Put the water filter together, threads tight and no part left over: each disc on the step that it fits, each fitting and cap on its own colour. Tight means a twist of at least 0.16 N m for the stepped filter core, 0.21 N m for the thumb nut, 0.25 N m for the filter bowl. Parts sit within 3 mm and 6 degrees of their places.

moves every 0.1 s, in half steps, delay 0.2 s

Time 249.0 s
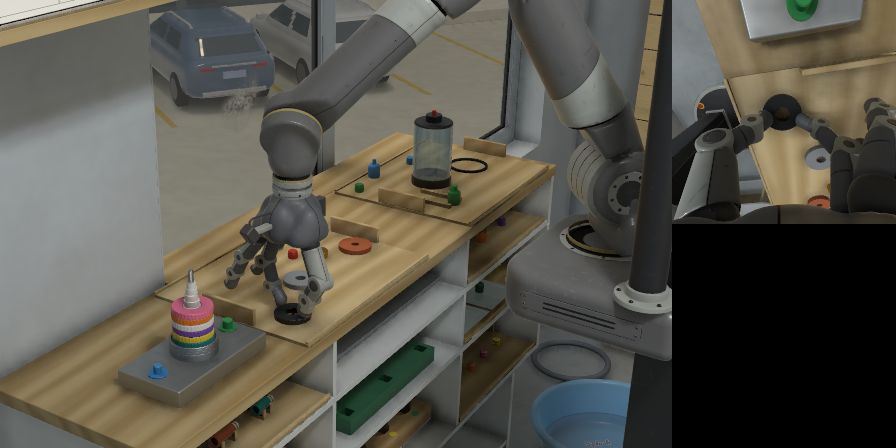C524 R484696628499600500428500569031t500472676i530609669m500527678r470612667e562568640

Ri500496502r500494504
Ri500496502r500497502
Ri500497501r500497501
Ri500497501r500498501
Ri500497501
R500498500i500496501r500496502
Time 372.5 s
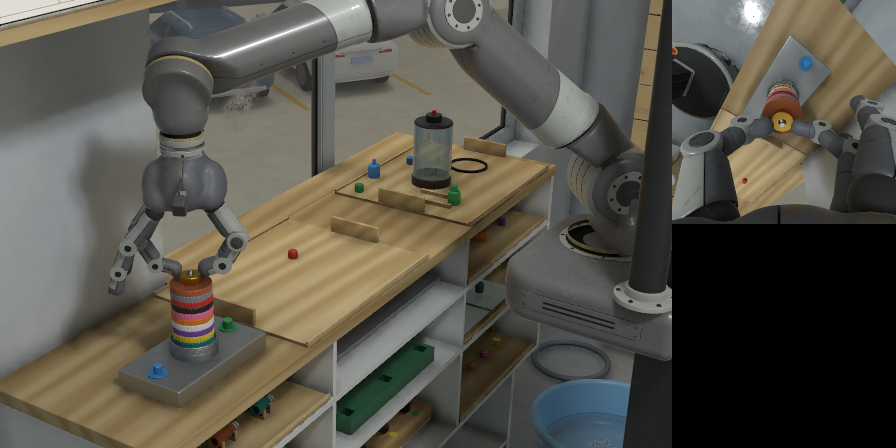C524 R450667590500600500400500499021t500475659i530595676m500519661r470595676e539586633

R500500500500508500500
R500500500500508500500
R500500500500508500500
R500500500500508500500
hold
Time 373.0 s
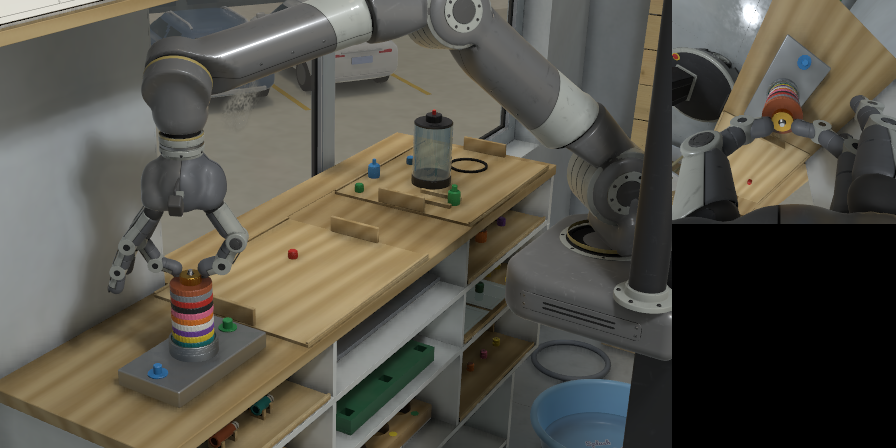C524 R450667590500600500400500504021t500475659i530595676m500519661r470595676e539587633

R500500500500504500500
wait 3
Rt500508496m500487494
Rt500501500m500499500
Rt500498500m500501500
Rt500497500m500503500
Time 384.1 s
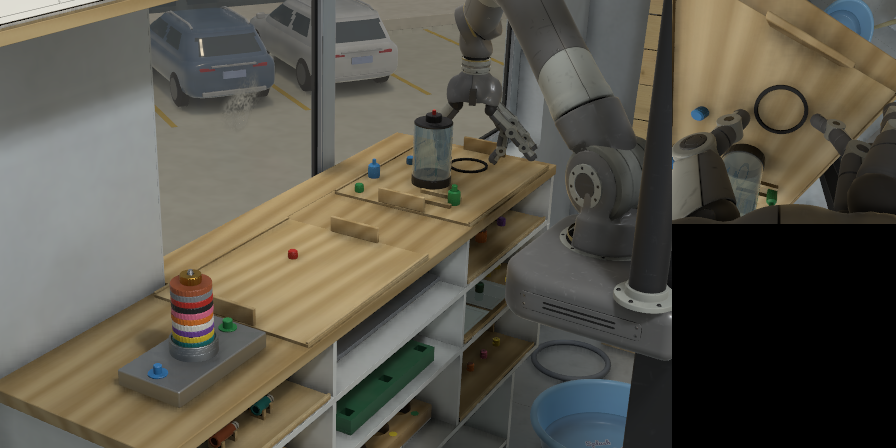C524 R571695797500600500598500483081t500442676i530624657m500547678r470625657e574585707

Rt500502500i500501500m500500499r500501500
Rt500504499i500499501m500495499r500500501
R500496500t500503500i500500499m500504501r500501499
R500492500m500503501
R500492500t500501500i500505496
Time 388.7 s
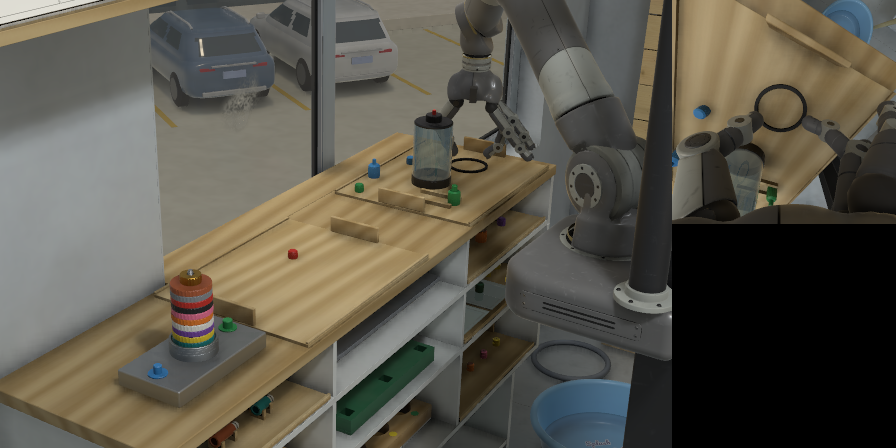C524 R571694797500600500598500483056t500458671i530622659m500538672r470618663e574585707

R500504498r500505496
R500504498r500503497
hold
R500502500r500502498
Rr500504496
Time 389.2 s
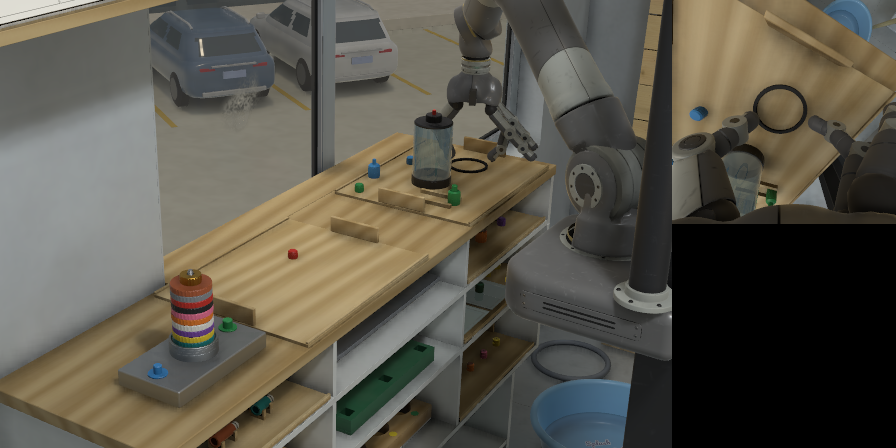C524 R571695797501600500598499483065t500454671i530625657m500543673r470623659e573586707

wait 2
R500502502t500502499m500497499r500503497
R500504502t500505499i500496503m500493499r500501499
R500506502t500502499i500499500m500498499r500503497
R502508502t500504499i500497503m500495499r500501499
R500506500t500506498i500494505m500492498r500497502
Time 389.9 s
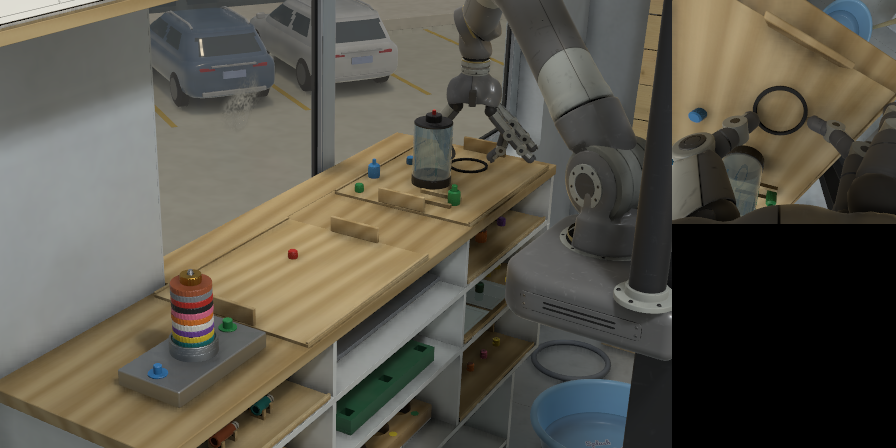C524 R571696797501600500598499483062t500455671i530624658m500541672r470621660e573586707

R498504500t500499498i500502499m500503499r500505496
Rr500505496
R500500500m500507500r500510491
Rr500505496
hold
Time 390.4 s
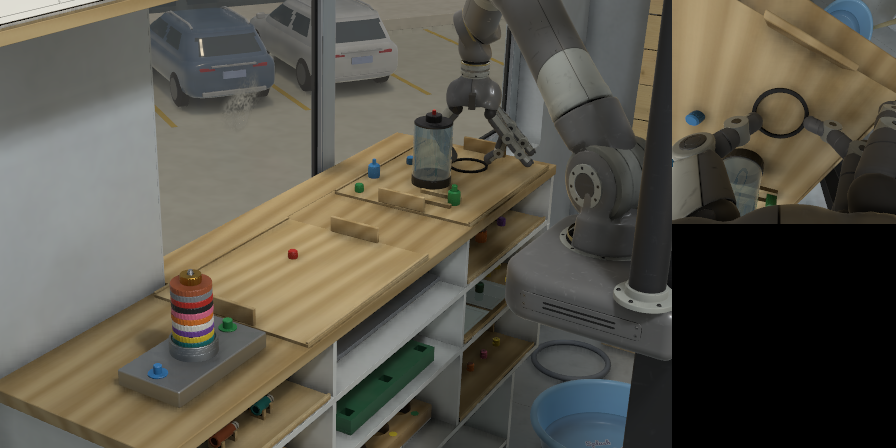C524 R571697797501600500598499483057t500459669i530623658m500539671r470620661e573587708

hold
hold
R498500500r500502498
R496502500
hold
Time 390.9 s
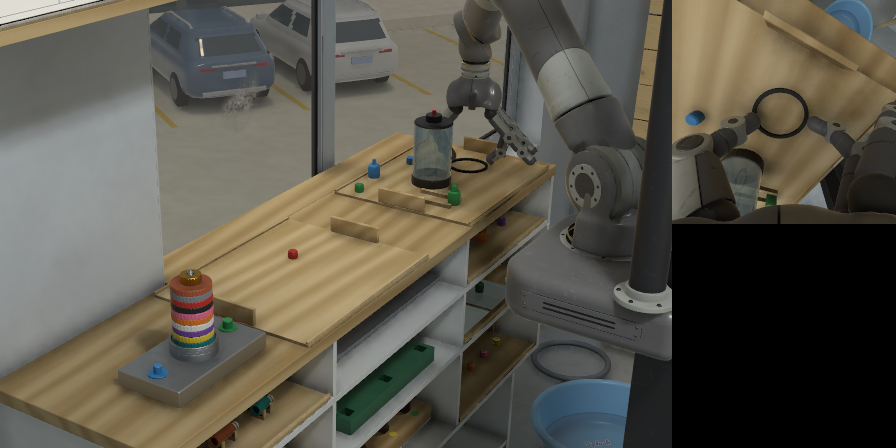C524 R571697797501600500598499483062t500457668i530624658m500542671r470623659e573587708

hold
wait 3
R500502498
hold
R500502500
R500502500
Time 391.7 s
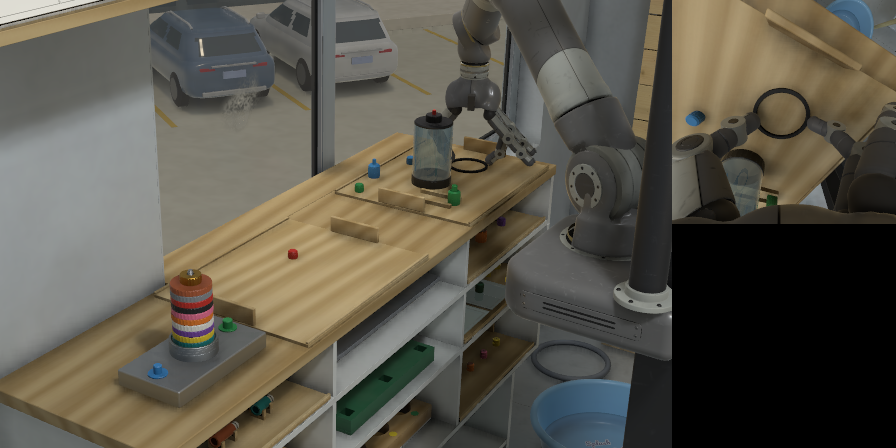C524 R571698797501600500598499483062t500456668i530624658m500542671r470623659e573587708

R500504500
R500504500
hold
R502504500
R500504500
R500500500
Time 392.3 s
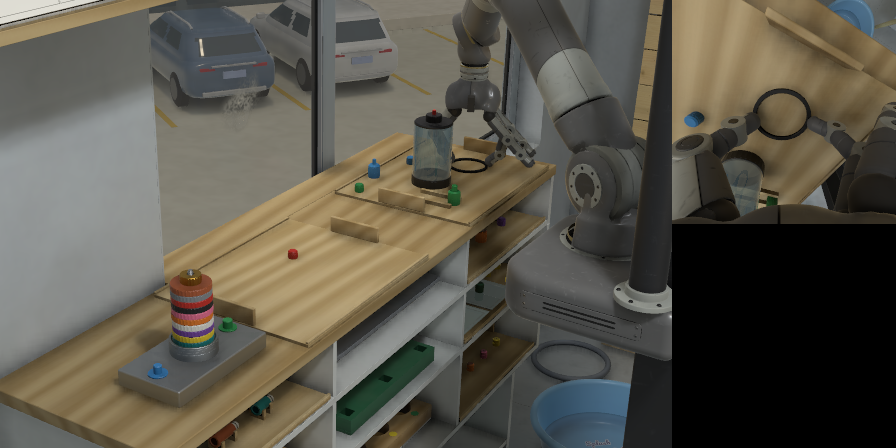C524 R571698797501600500598499483062t500456668i530624658m500542671r470623659e573587708

hold
Rt500499501
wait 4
R500504500
R498504500
R498506500500500500500
hold
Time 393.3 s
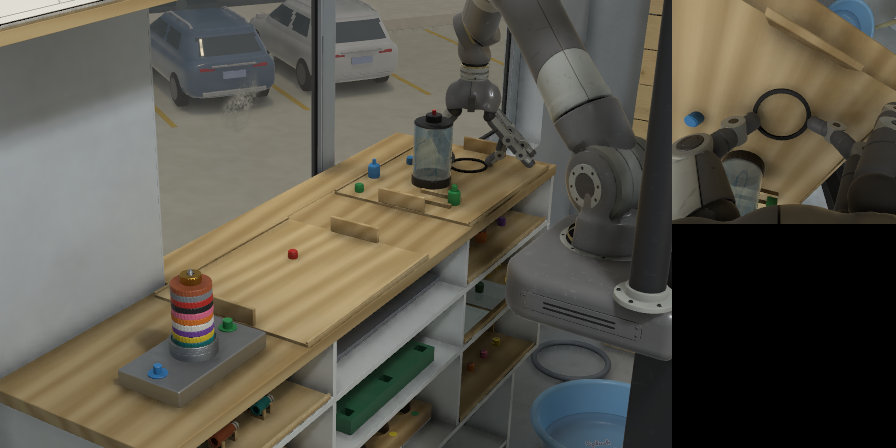C524 R571698797501600500598499483062t500456669i530624658m500542671r470623659e573587708

hold
Rt500501498m500496494r500502498
Rt500505492m500495492
Rm500499500
Rt500504496m500497500
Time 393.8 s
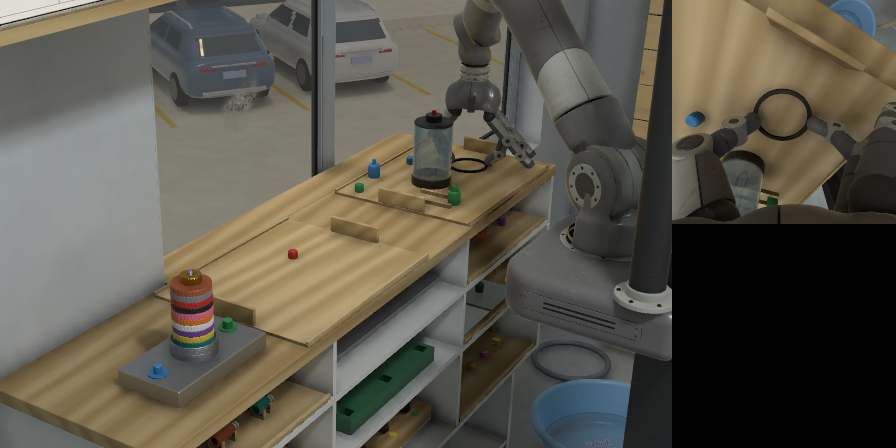C524 R571699797500600501598500483061t500457667i530624658m500541667r470623659e573587708

Rt500502503i500499501m500491500r500501499
Rt500503505i500495504m500485497r500497503
Ri500491508r500493506
Rt500507500i500492507m500488496r500491507
Ri500492506r500491507
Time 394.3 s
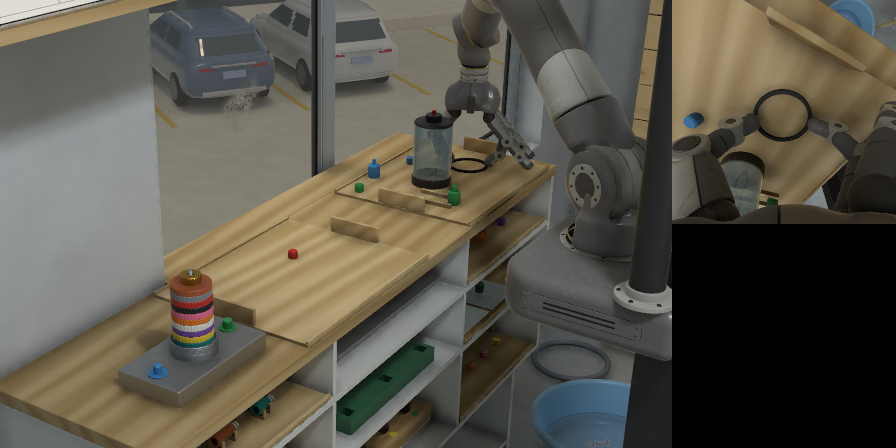C524 R571699797501600500598500483062t500456667i530621660m500541668r470620661e573587708

Ri500492506r500493505
Ri500494504r500495504
hold
R500502498
R500498498
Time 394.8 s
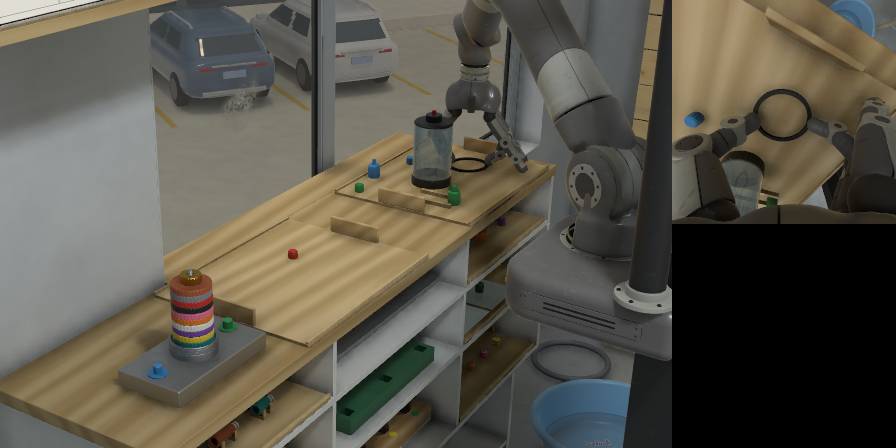C524 R571699797500600501598500483061t500457667i530607671m500541667r470610669e573587708

R500494498
R500490500
R500488500
R500486500
R500484500
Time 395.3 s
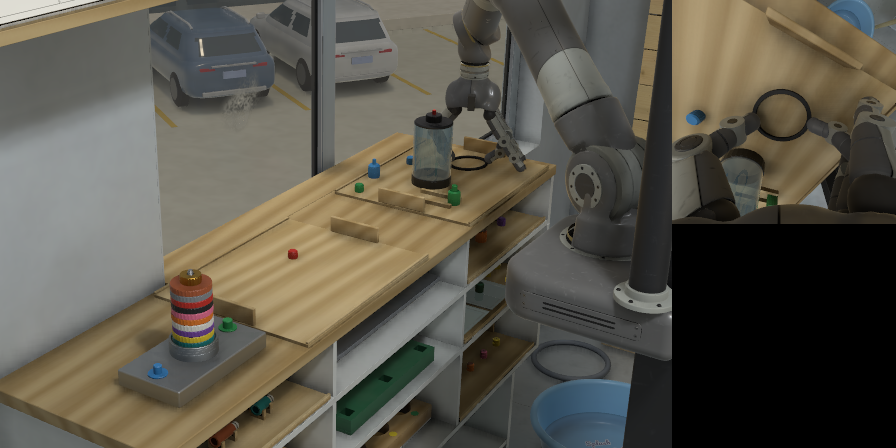C524 R571697797501600500598499483061t500456668i530604673m500541667r470606672e573587708

R502484500
R500484500
R500486500
R500488500
R500492500
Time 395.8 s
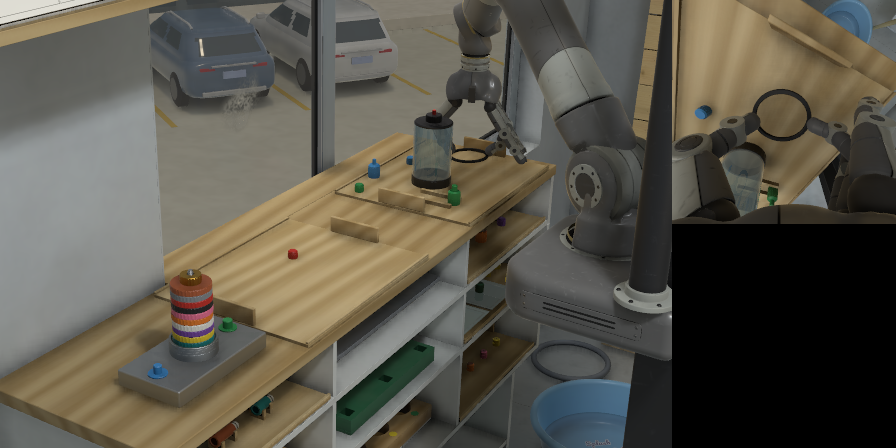C524 R571693797501600501598500483061t500456668i530604673m500541667r470606672e573585707

hold
hold
hold
R500490502
R502480504500500502500
R502466502
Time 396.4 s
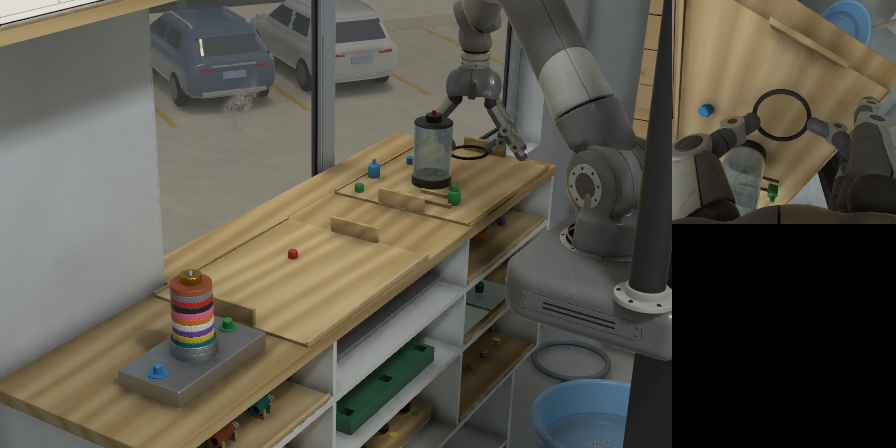C524 R571692797501600500598499483061t500456668i530604673m500541667r470606672e574585706

R502454500500500502500
R500438500500500502500
R500428500
R500424500500500502500
R500424500
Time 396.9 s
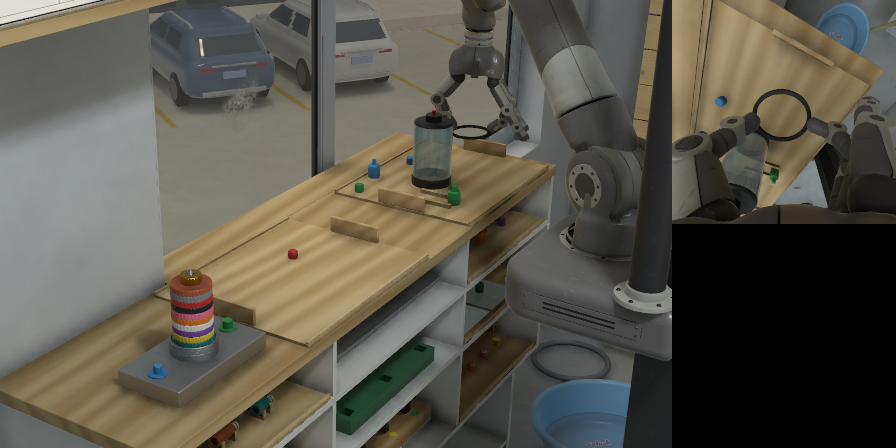C524 R571679797499600501598501482061t500456668i530604673m500541667r470606672e576581703

R500424500500500502500
R498428498498498502500
R495438489498492502500
R485452475500488502500
R473472455500482502500
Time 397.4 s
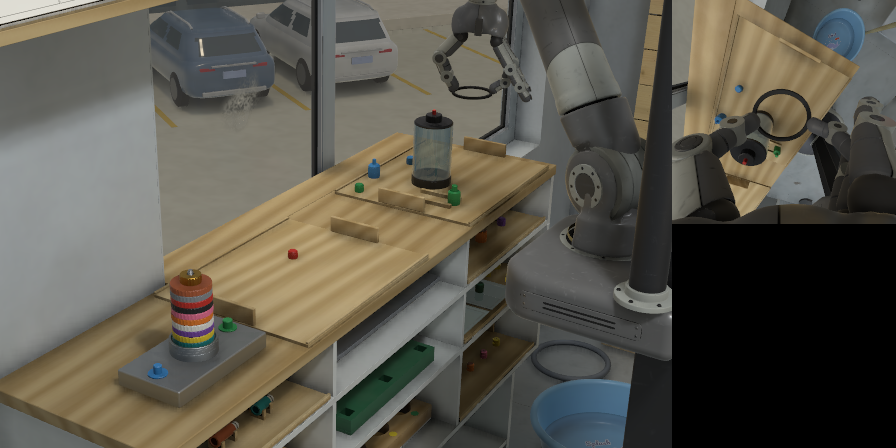C524 R571658797497600501599503484061t500456668i530604673m500541667r470606672e579577699

R465490438498476500500
R456498426498472498500
R449498421500470500500
R448498417500470500500
R451498419498468500500
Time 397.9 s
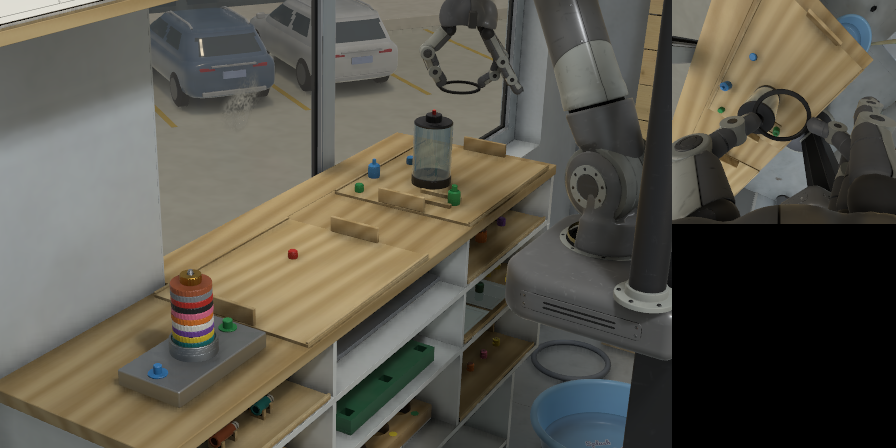C524 R560653779496600501600504509061t500456668i530604673m500541667r470606672e582567683

R449496423498468500500
R447496425498470500500
R449498421498468500500
R451500419500468500500
R452502415500468502500
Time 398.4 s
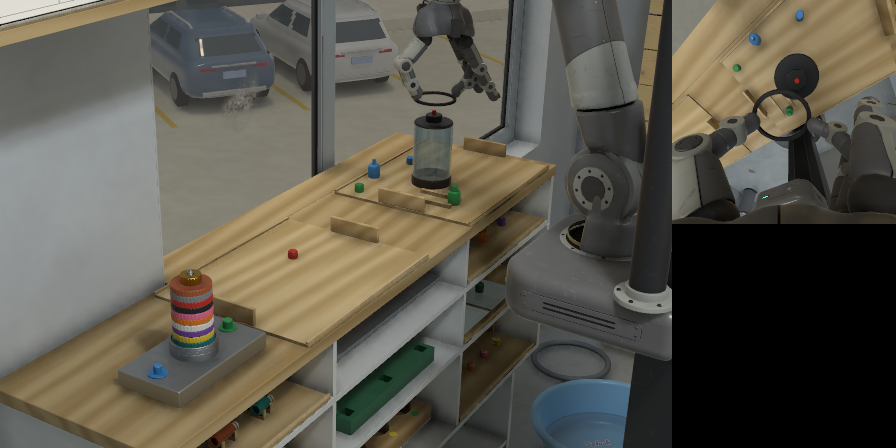C524 R546652757496600499592504538061t500456668i530604673m500541667r470606672e588561669

R454504415500468502500
R452506415502468502500
R450510413502468502500
R450510413502468504500
R450508413503466506500
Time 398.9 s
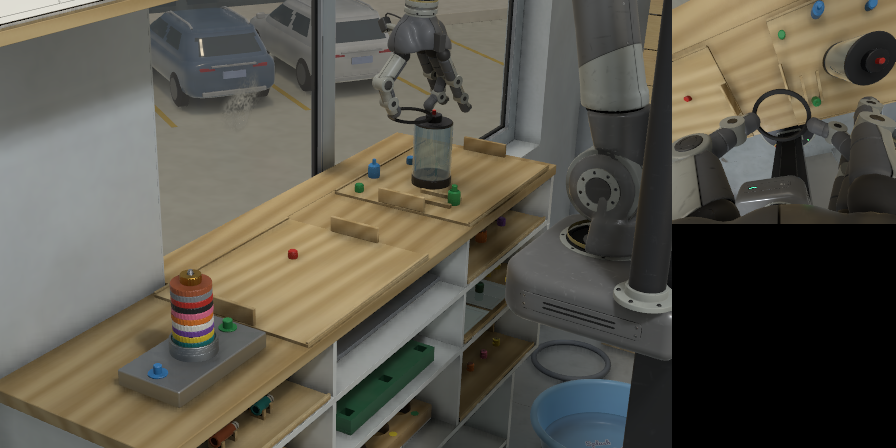C524 R534653735494600500578504563061t500456668i530604673m500541667r470606672e594558660

R450504409502466504500
R447504407502468504500
R446506409504468504500i500504497m500490498
R446508411504468504500
R446508411504466504500
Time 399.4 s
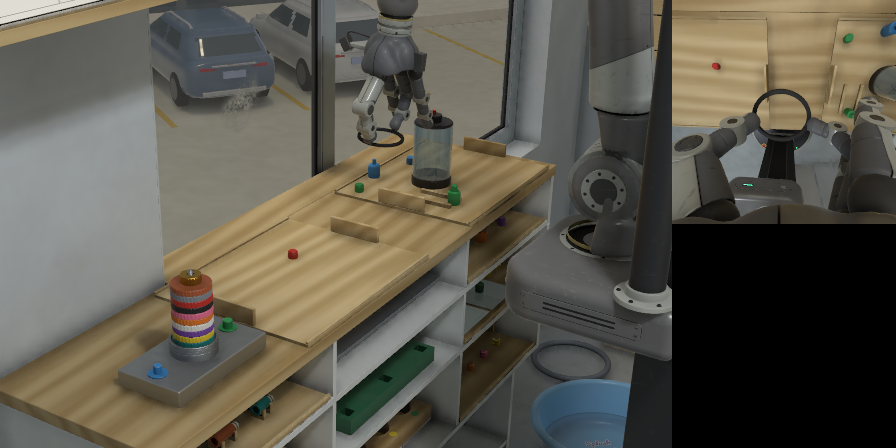C524 R519655710491600502553504584061t500456668i530604673m500541667r470606672e600557653

R448506411504466504500
R450508411504468504500
R450510413504468504500
R450510415504468504500
R452508415506466503500
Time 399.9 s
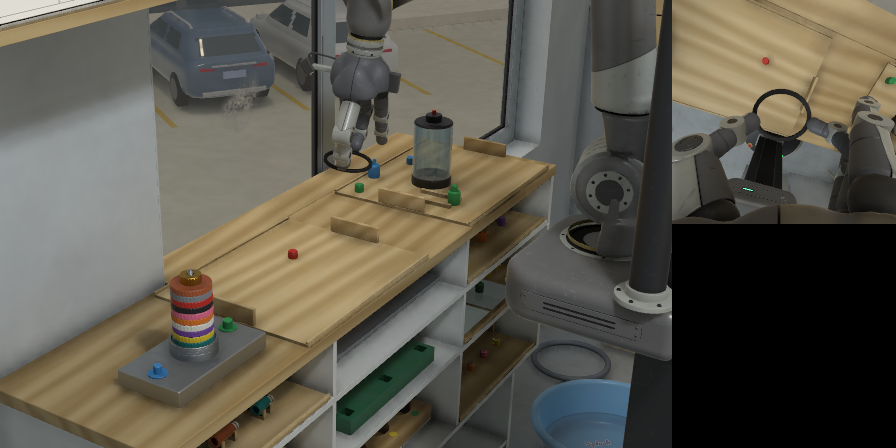C524 R505657685488599504524499597061t500456668i530602674m500541667r470606672e601557650

R456508412506466503500
R456510412506468503500
R452510415506468501500
R448508417506468499500
R446504417506468499500
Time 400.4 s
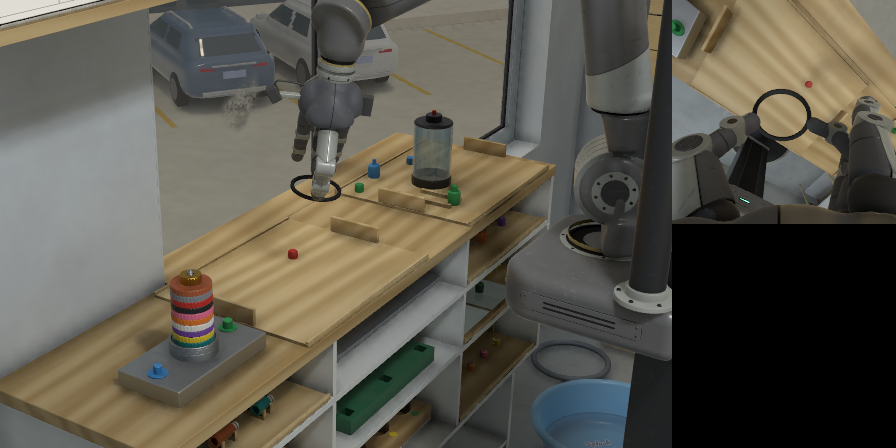C524 R492660660484599506492493599061t500456668i530602674m500541667r470606672e595557648

R448500415506466499500
R450498415504466498500
R452498415504468498500
R452500417506468497500
R453500419506468497500
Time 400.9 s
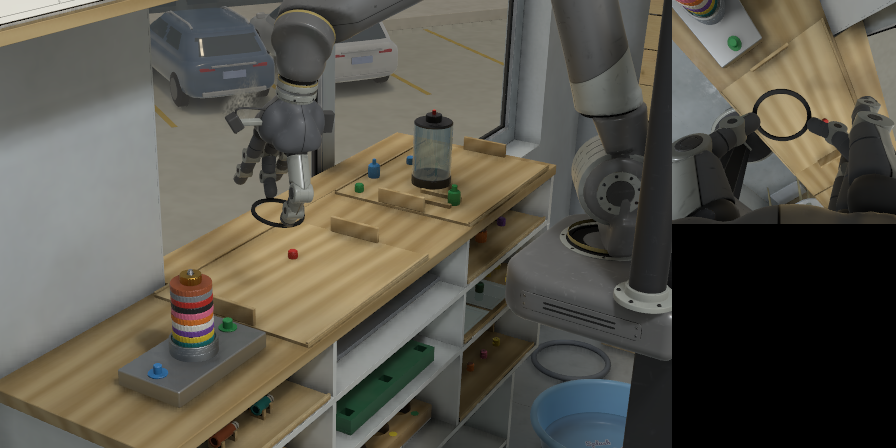C524 R477661636485599506460488591061t500456668i530602674m500541667r470606672e581560647

R449500419504468498500
R449502421504468498500
R453502425504474500500
R458502428502480500500
R465500440500486500500
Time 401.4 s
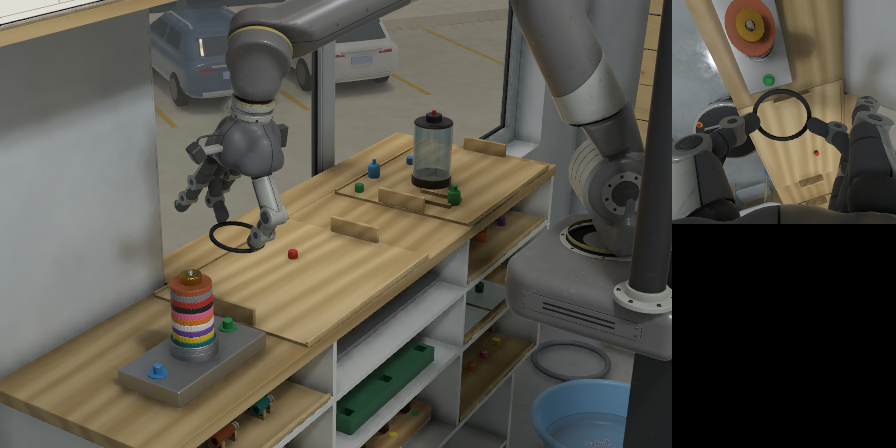C524 R462661611486599507433485573061t500456668i530602674m500541667r470606672e562568640

R471498453500492500500
R477498460500496500500
R480500462500496500500
R482500466
R486500467500498502500t500508497
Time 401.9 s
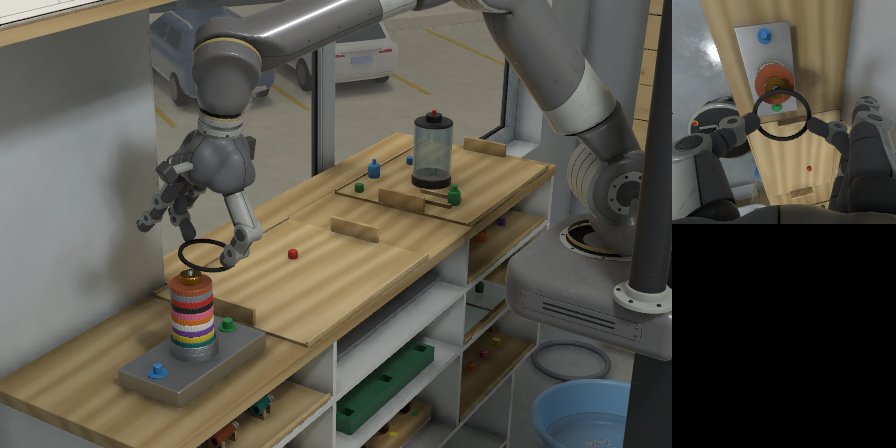C524 R455661597486599507427485567061t500456668i530602674m500541667r470606672e552575634

R487498475500498502500
R488498481
R491498489
R493498495
R498498496
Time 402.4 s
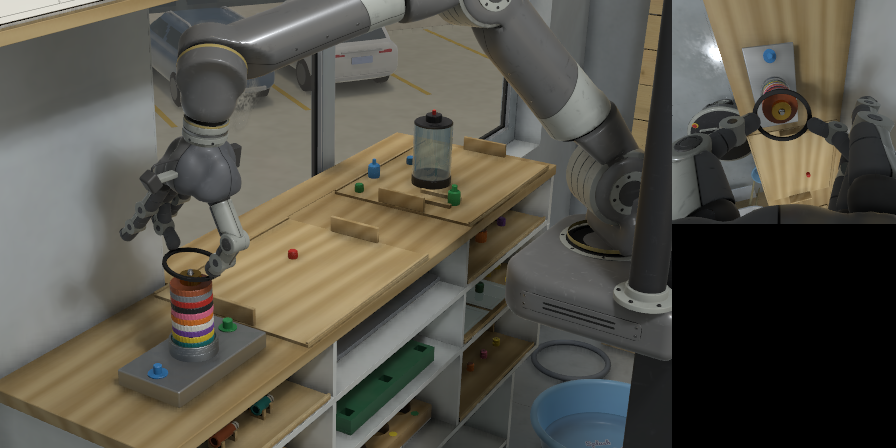C524 R451661591486599507426485566061t500457667i530602674m500541667r470606672e548578631

hold
hold
hold
R500502502500498498500
R500506502498498496500
R498508500497500494500
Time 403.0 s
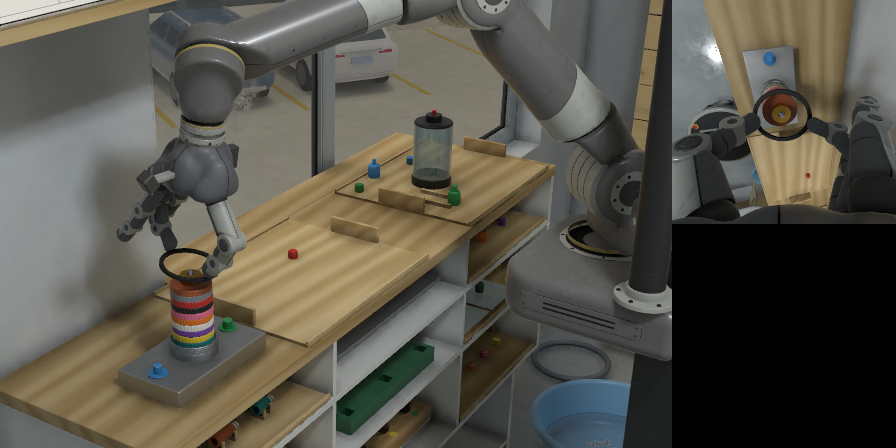C524 R451661590486599507426485565061t500457667i530602674m500541667r470606672e548579631

R498508500495500492500
R498508500495500492500
R498508502495500492500
R498508502495500492500
R498508502497500492500
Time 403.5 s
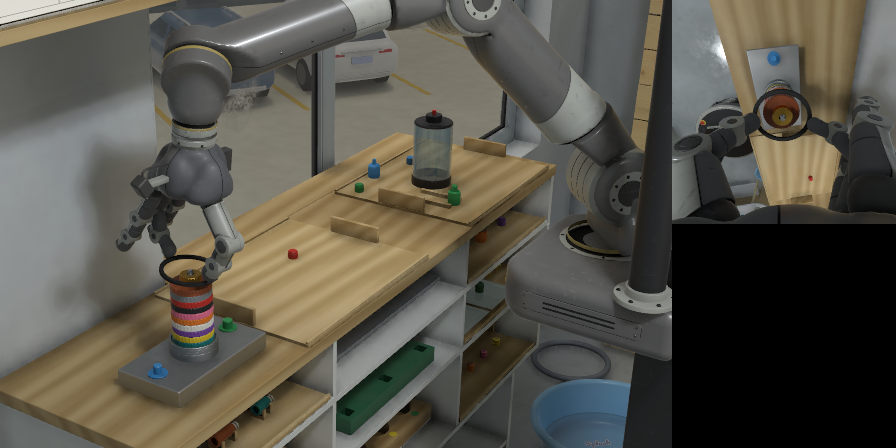C524 R450663590492600503425491565061t500457667i530602674m500541667r470606672e545581631

R500508502497500494500
R500510502495500494500
R500510502495500492500
R498510502495500492500
R498510500497500494500
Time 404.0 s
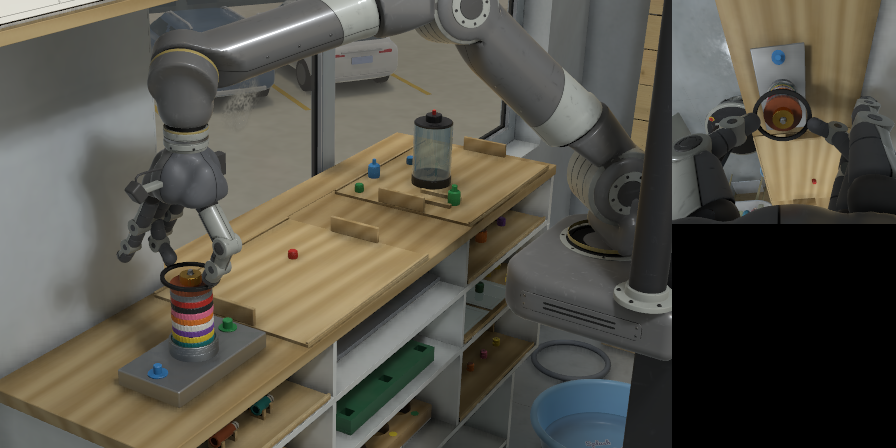C524 R450665591498600500425499566061t500457667i530602674m500541667r470606672e541584632

R498510500498500496500
R500510500
R500506500
hold
hold
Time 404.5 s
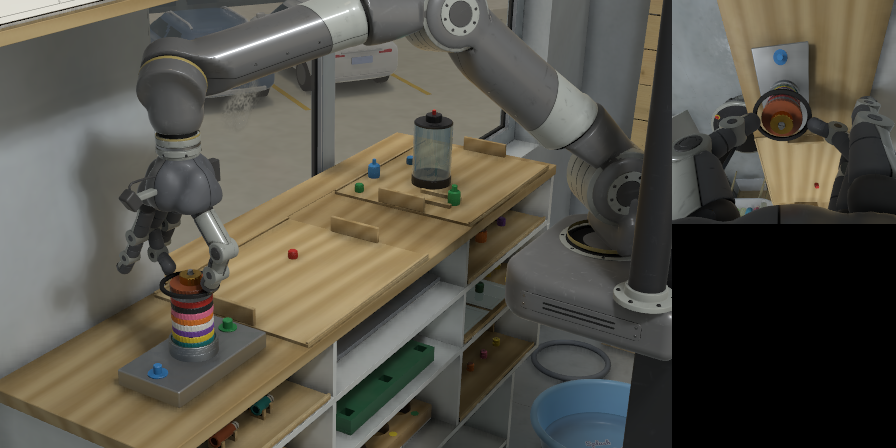C524 R450668591502600497425504566061t500457667i530602674m500541667r470606672e538587633

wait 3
R502500500
R504502498
R504504498
R502506500
R500506502
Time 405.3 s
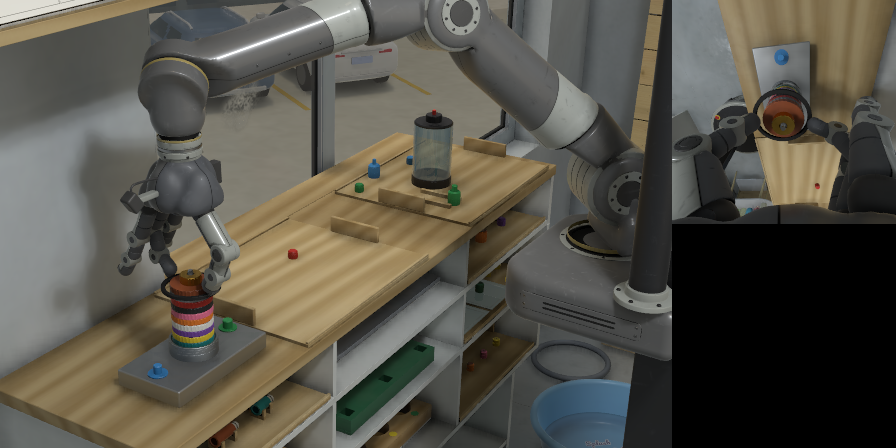C524 R450669590502600497425504566061t500457667i530602674m500541667r470606672e538587632

R498506502
R498506500
R500508500
R502510498
R500510500
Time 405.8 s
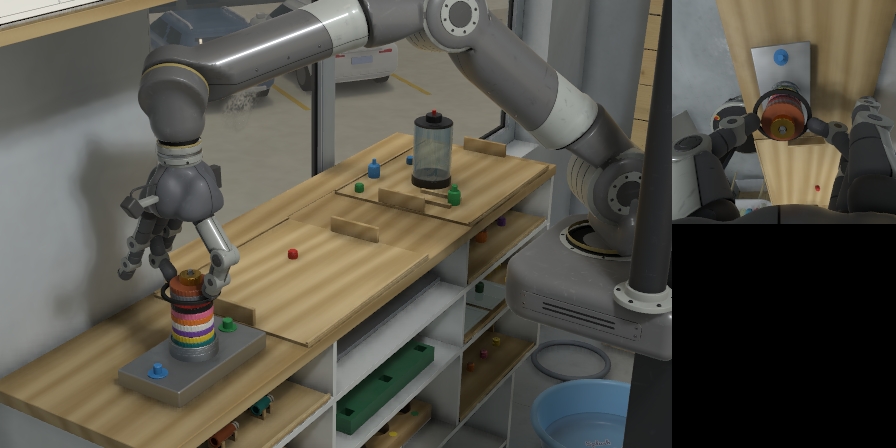C524 R450671590502600497425503566061t500457667i530602674m500541667r470606672e538588633

R500510500
R500512502
R502512500
R502510500
R500510500
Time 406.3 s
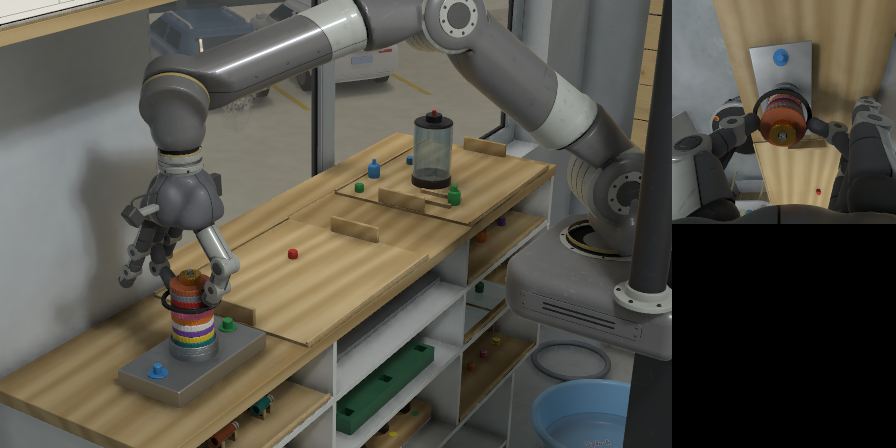C524 R450674590502600497425504566061t500457667i530602674m500541667r470606672e537588633

R500510500
R500510500
R500508500
R500508500
R500510502
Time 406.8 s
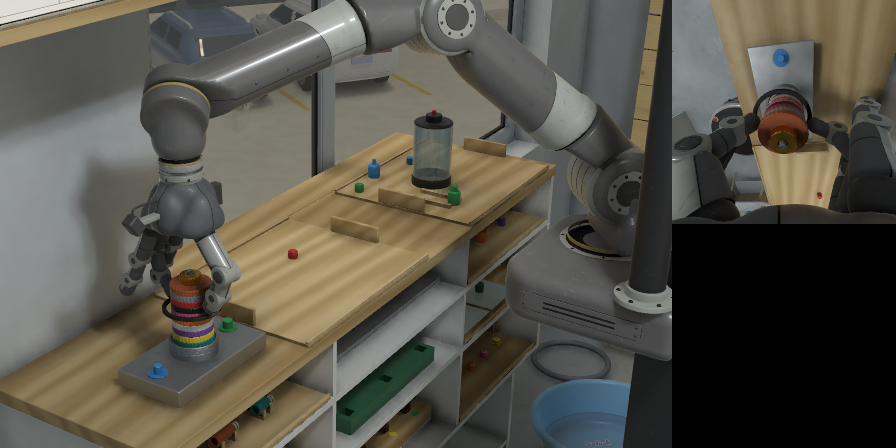C524 R450677590502600497425504566061t500457667i530602674m500541667r470606672e537589633

R500510502
R500508502
R500508500
R500510500
R500510500
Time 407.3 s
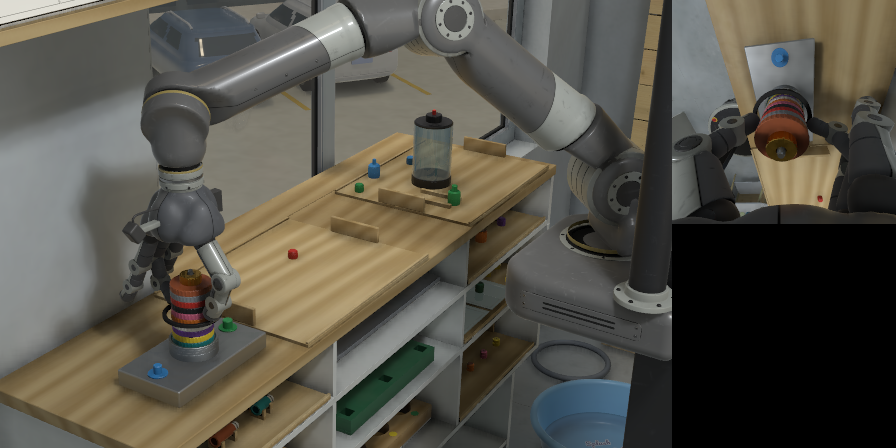C524 R450679590502600497425503566061t500457667i530602674m500541667r470606672e536589633

R500510500
R500510502
R500512502
R500512502
R502510500
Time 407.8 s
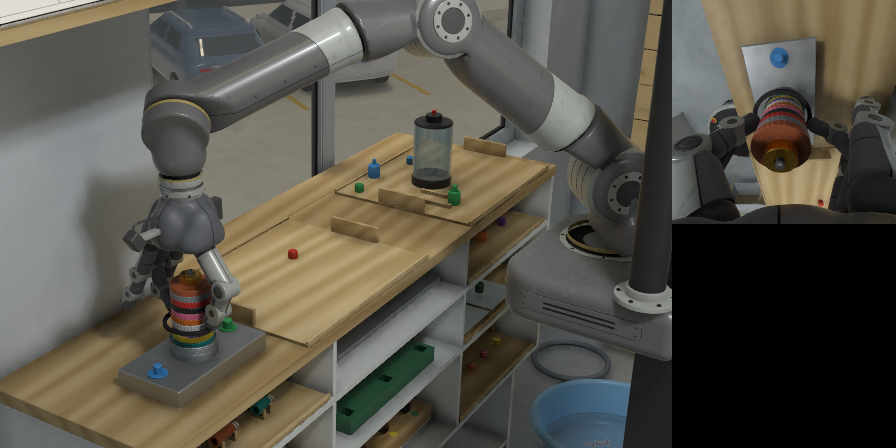C524 R450683591502600497425503566061t500457667i530602674m500541667r470606672e535590633

R502510500
R502510500
R500510500
R500508500
R500508500
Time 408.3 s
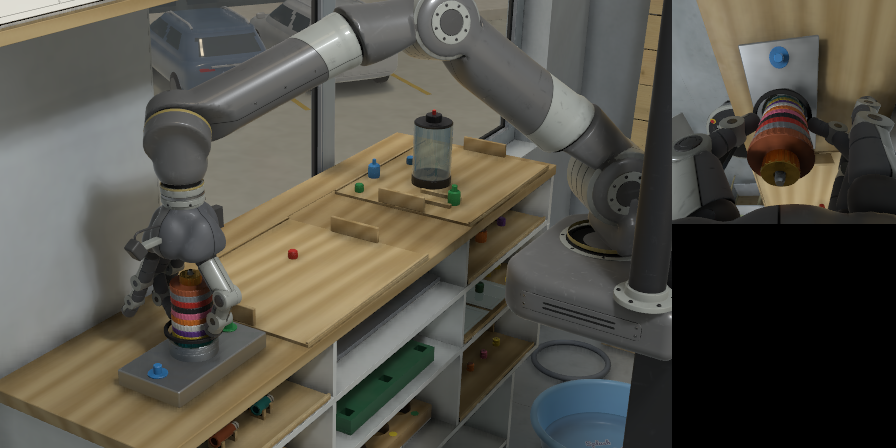C524 R450686591502600497425504566061t500457667i530602674m500541667r470606672e535590633

R500506500
R498504500
hold
hold
hold
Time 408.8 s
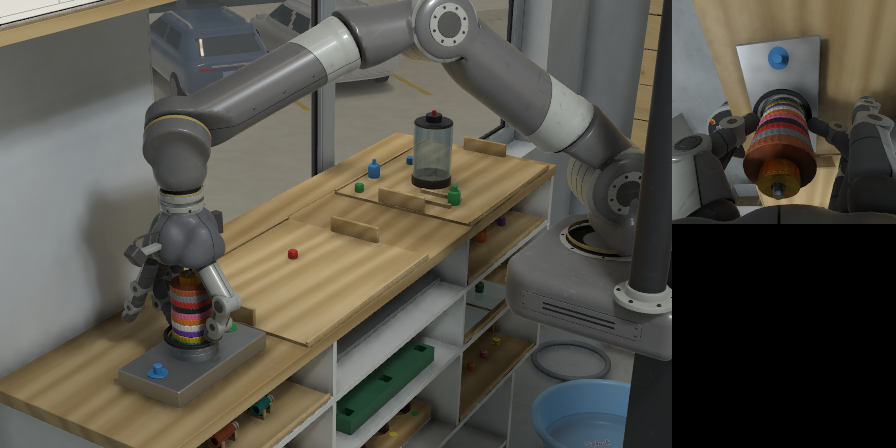C524 R450687590502600497425504566061t500457667i530602674m500541667r470606672e534591633

R500500502
R500502504
R498502504
R498500504
hold
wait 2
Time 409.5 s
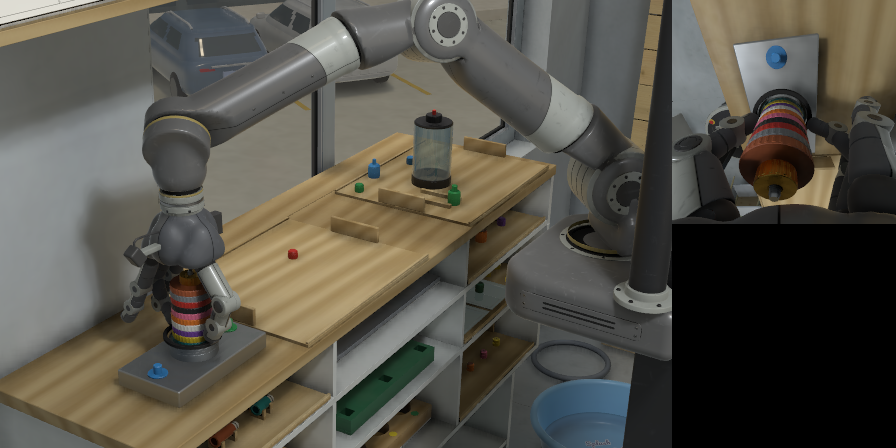C524 R450688591502600497425504566061t500457667i530602674m500541667r470606672e534591633

hold
R500502500
hold
R500502502
R500502502
R502502500
R502504500
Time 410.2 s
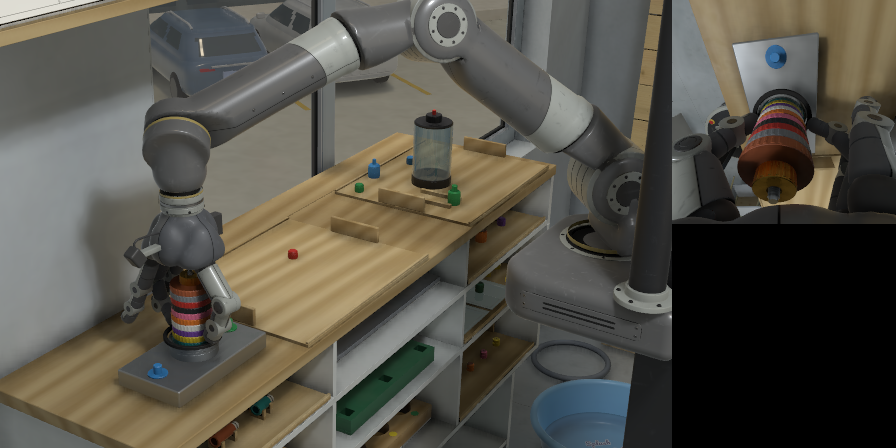C524 R450688591502600497425503566061t500457667i530602674m500541667r470606672e534591633

hold
R500504502
hold
hold
R500502500
